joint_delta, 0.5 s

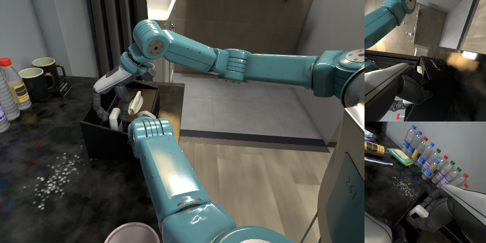R joints 86 39 -48 85 54 -81 30, 687 -248 132, -1 7 -100, 100 8 -1, 29, tips 18 24 125, 21 68 126, 4 67 125. L joints 102 -6 -96 61 85 -24 -37, 632 -213 86, 55 -26 -80, 14 97 -21, 1, tips 16 -40 124, 22 -55 126, 6 -56 125. Torso joints 145. Camera 491 264 514, 2 -80 -60, -100 -6 4

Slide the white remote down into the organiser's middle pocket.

R501498500500500499501505t498498500i500504500m500504500 L500501500502499500500499t500496499i499503499m499501499
